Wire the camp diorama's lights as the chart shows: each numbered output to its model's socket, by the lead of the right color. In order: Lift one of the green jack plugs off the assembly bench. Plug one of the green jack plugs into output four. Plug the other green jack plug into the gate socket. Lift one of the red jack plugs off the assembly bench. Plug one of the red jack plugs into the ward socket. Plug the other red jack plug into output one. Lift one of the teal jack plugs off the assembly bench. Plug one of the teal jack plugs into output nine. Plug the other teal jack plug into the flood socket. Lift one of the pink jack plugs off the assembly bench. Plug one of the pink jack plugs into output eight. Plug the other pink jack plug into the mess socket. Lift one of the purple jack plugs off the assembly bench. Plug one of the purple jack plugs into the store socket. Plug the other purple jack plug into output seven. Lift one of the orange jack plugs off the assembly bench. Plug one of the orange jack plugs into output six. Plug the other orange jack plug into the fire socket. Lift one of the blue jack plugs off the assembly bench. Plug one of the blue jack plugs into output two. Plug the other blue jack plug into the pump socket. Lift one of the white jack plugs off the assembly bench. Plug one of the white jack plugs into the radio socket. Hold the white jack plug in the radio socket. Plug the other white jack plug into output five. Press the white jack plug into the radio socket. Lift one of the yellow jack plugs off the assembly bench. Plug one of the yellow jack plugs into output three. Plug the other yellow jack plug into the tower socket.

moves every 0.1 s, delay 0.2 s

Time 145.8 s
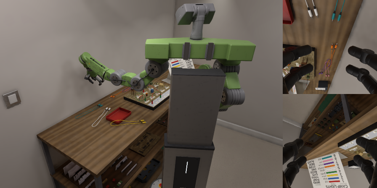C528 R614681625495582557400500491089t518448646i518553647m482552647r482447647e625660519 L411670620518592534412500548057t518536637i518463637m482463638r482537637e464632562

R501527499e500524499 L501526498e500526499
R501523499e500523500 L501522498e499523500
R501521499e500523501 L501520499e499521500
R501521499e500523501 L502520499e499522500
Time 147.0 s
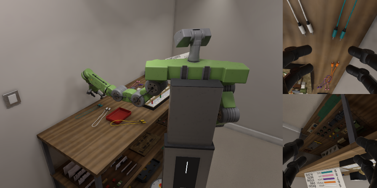C528 R615713624495582557400500491089t518448646i518553647m482552647r482447647e625691518 L411701620518592534412500548057t518536637i518463637m482463638r482537637e464663562

R501517499e500520502 L501516498e499519500
R501512499e500517502 L501511499e499514500
R501506499e500509502 Le498508500
L501500499
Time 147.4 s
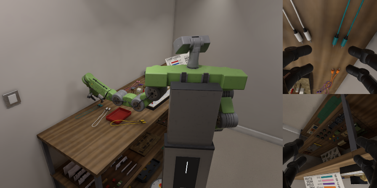C528 R614721624495582557400500491089t518448646i518553647m482552647r482447647e625700519 L411709620518592534412500548057t518536637i518463637m482463638r482537637e464672562

hold
hold
hold
L511513508500503500500
L520525517500506500500
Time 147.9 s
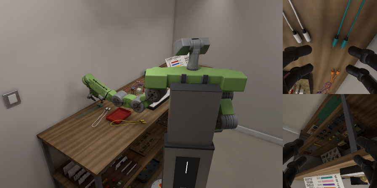C528 R614722624495582557400500491089t518448646i518553647m482552647r482447647e625702519 L411710620518592534412500548057t518536637i518463637m482463638r482537637e464674562

L521528518501507499500
L516523514501505500500
L509518507
L503513502500501500500
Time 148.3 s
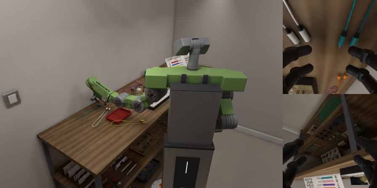C528 R614722625495582557400500491089t518448646i518553647m482552647r482447647e625702519 L418720627522592533417500555057t518536637i518463637m482463638r482537637e467679565

L496508502
L491505507
L488501510
L488499510
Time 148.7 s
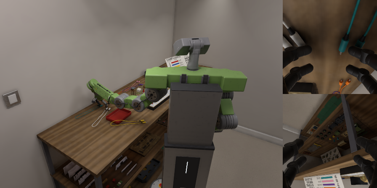C528 R614722624495582557400500491089t518448646i518553647m482552647r482447647e625702519 L418725629523592532417501556057t518536637i518463637m482463638r482537637e467681566

L493498506
hold
hold
hold
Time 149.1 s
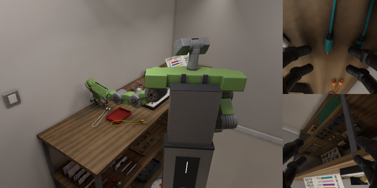C528 R614722625495582557400500491089t518448646i518553647m482552647r482447647e625702519 L414726633523592532418501557057t518536637i518463637m482463638r482537637e463675569

hold
hold
hold
L501501498t500500499i500502497m500502497r500498497
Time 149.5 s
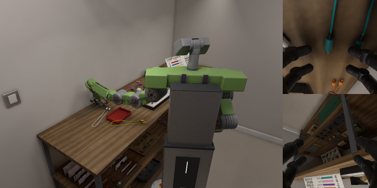C528 R614722624495582557400500491089t518448646i518553647m482552647r482447647e625702519 L414726633522592532417500556057t518536637i518463637m482463638r482537637e463675569

L502503497t500494494i500508494m500508493r500492494
L502505497t500489493i500512494m500512493r500488494
L502506498t500490495i500511496m500511496r500489496
L502507499i500509499m500506499r500491499
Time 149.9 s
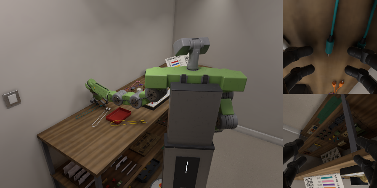C528 R614722625495582557400500491089t518448646i518553647m482552647r482447647e625702519 L414727632522592532417500556049t518533634i518468633m482468633r482532633e464676569

L501506499t500497500m500505500
L502506499t500498501i500505500m500505500r500495500
L502507499t500498501i500501500m500502500r500499500
Lt500496500i500503498m500502498r500497498
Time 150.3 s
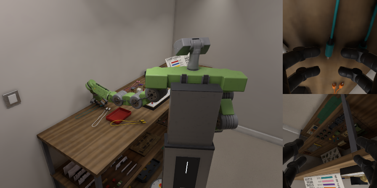C528 R615722624495582557400500491089t518448646i518553647m482552647r482447647e625702519 L414728632521592533417499556029t518523629i518478631m482477631r482522631e464677569

Lt500493498i500507496m500506496r500493496
Lt500491497i500512494m500511494r500489494
Lm500510496r500490495
L501499500t500499500i500503499m500503499r500497499
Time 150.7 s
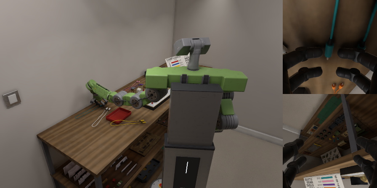C528 R615722624495582557400500491089t518448646i518553647m482552647r482447647e625702519 L414729632520592533417498556017t518517628i518483628m482482628r482517628e464678568

L502496498t500506503i500493503m500494503r500507503
L502490498t500509504i500489504m500489505r500512505
L501482496t500508503i500489504m500490504r500511504
L498474488500497500500r500507503
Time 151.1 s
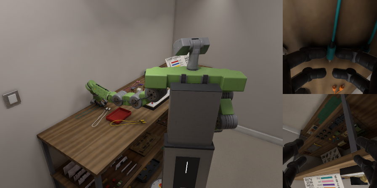C528 R614722625495582557400500491089t518448646i518553647m482552647r482447647e625702519 L414729632522592532417500556015t518517628i518486627m482485627r482514627e464677569

L495468478500495500500i500497501m500497501
L494464472500493500500
L494465471500493500500
L497477481
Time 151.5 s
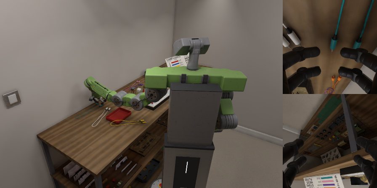C528 R614722625495582557400500491089t518448646i518553647m482552647r482447647e625702519 L412718626520592534415499552030t518523630i518477630m482477630r482523631e464676566

L500491493500499499500
L501498499
hold
L502501501500501500500t500502500i500498500m500498500r500502500
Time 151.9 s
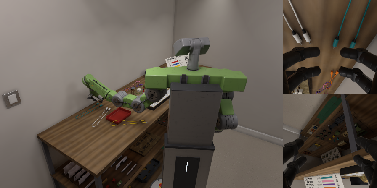C528 R615722624495582557400500491089t518448646i518553647m482552647r482447647e625702519 L411710620518592535412500547030t518523630i518477630m482477630r482523631e464675562

L508512512500503500500t500507500i500492500m500492500r500508500
L514524522500505500500t500512504i500487505m500487505r500513505
L514527523499505500500t500511506i500488507m500488507r500512506
L510523517500504501500
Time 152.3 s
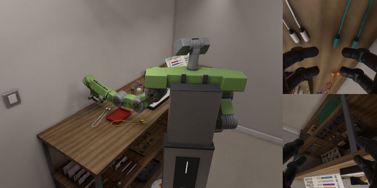C528 R614722624495582557400500491089t518448646i518553647m482552647r482447647e625702519 L413714624520592534413500550038t518527631i518473631m482473631r482527631e464675563

L506517508
L501513503r500501501
L494506504
L489502508
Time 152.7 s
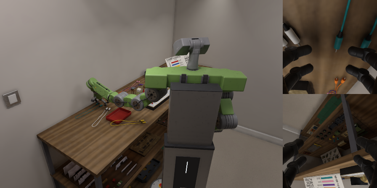C528 R614722625495582557400500491089t518448646i518553647m482552647r482447647e625702519 L416724630521592532416500554057t518536636i518463637m482463637r482537637e466679567

L492500506t500501501
hold
hold
hold
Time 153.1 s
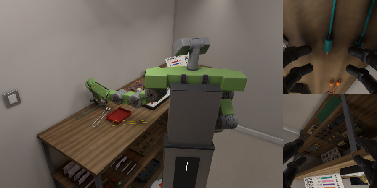C528 R614722625495582557400500491089t518448646i518553647m482552647r482447647e625702519 L413725633521592533416500554057t518536637i518463637m482463637r482537637e463675569

hold
hold
hold
L502500499t500498498i500502497m500502497r500498497
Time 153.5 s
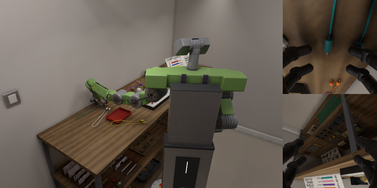C528 R614722624495582557400500491089t518448646i518553647m482552647r482447647e625702519 L413725633521592533416500554058t518537638i518463637m482463637r482537637e463675569

L504502499t500492493i500508493m500508493r500492493
L505504499t500488494i500512494m500512494r500488494
L504506498i500511496m500511496r500489496
L503507498i500509499m500509499r500491499
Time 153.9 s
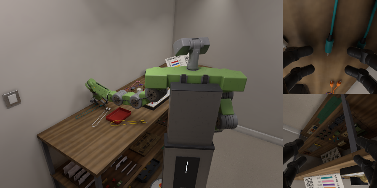C528 R614722625495582557400500491089t518448646i518553647m482552647r482447647e625702519 L414726633521592533416500554048t518532633i518468633m482468633r482532633e464676569

L501506499t500498499
L501503499t500498500i500505500m500505500r500495500
Lt500495500
Lt500495499i500504499m500504498r500496498
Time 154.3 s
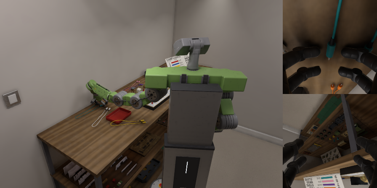C528 R615722624495582557400500491089t518448646i518553647m482552647r482447647e625702519 L414729633520592533416499554030t518524631i518478630m482478631r482522631e465678569

Lt500493498i500507497m500508496r500493496
L501502499t500492496i500511495m500512494r500489494
Lt500493497
Lt500503502i500496503m500495503r500505503
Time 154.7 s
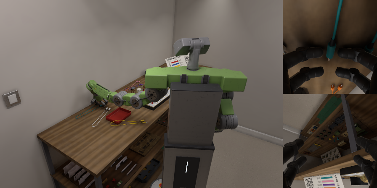C528 R614722625495582557400500491089t518448646i518553647m482552647r482447647e625702519 L414729633520592533416500554018t518518629i518484628m482484628r482516628e465678569

Lt500506504i500495504m500496505r500504505
Lm500500505r500500505
Lm500503501r500497501
Lm500505500r500495500
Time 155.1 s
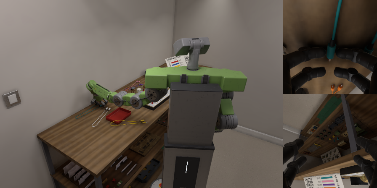C528 R614722624495582557400500491089t518448646i518553647m482552647r482447647e625702519 L414729633520592533416500554015t518517629i518485629m482486630r482515630e465678569

Lm500505500r500495500
Lm500505500
Lm500505500r500495500
Lm500504500r500495500
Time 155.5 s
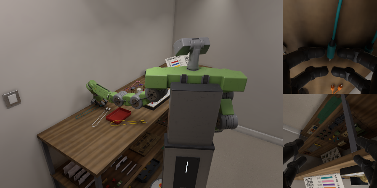C528 R614722624495582557400500491089t518448646i518553647m482552647r482447647e625702519 L414729633520592533416500554017t518518629i518485629m482491631r482510631e465678569

Lt500496500i500503500m500504498r500496498
Lt500493498i500508497m500508494r500492494
Lt500490497i500512495m500513491r500488492
Lt500492497i500511495
L502496499t500494498r500488493
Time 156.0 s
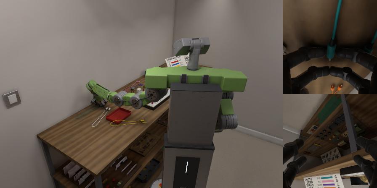C528 R614722624495582557400500491089t518448646i518553647m482552647r482447647e625702519 L414729633520592533416499554015t518516629i518486629m482494631r482507631e465678569

L502491499m500513493
L501487500500500500500t500496499i500506497m500510495r500491495
L501487499t500499500i500503499m500506497r500494497
L501491499
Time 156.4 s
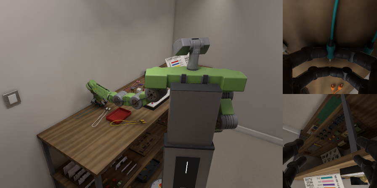C528 R614722625495582557400500491089t518448646i518553647m482552647r482447647e625702519 L414728633521592533416500554007t518512629i518489629m482495630r482506630e465678569

hold
Lt500497499i500504498m500507496r500493497
hold
R501499499 L501498499
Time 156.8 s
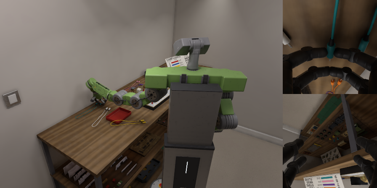C528 R614722624495582557400500491089t518448646i518553647m482552647r482447647e625702519 L414725633521592532416500554008t518513629i518489629m482495631r482506630e464676569

R501497499 L501496499
R501492499e500493501 L501491499e499493501
R501486499e500486500 L501485499e499486500
R501481499e500481500 L501479499e499481500
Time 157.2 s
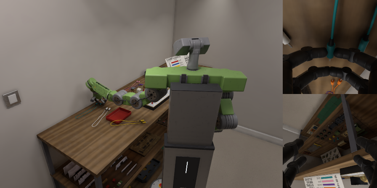C528 R614721625495582557400500491089t518448646i518553647m482552647r482447647e625702519 L414725633521592532416500554007t518512630i518489629m482495631r482506630e464676569

R501477498e500480502 L501476498e499479500
R501476499e500479502 L501474498e499478501
R501478499e500479501 L501477498e499478500
R501478499e500479501 L501478499e499478501
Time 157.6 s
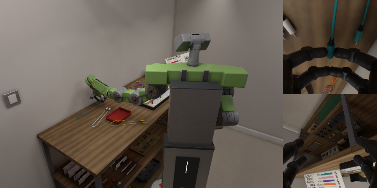C528 R614713624495582557400500491089t518448646i518553647m482552647r482447647e624695519 L414717633521592533416500554007t518512630i518489629m482495631r482506630e464669569

R501479499e500480501 L502479499e499479501
R501480499e500480501 L502479499e500479500
R501479499e500479500 L501478499e499478500
R501478499e500478501 L501477499e499478501
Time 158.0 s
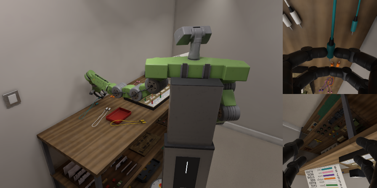C528 R614704624495582557400500491089t518448646i518553647m482552647r482447647e624686519 L414707633521592532416500554007t518512630i518489629m482495631r482506630e464660569

R501480499e500480500 L501478498e499479500
R501479499e500480501 L501479498e499479500
R501479499e500480501 L501478499e499479500
R501480499e500480500 L502479499e499480501
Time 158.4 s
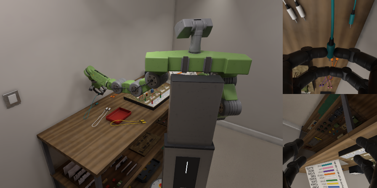C528 R614695625495582557400500491089t518448646i518553647m482552647r482447647e624677519 L414698633521592532416500554007t518512630i518489629m482495631r482506630e464650569

R501481499e500481500 L502480499e500480500
R501479499e500480501 L501479499e499479500
R501479498e500480501 L501478498e499479500
R501480498e500480500 L501479498e499479500
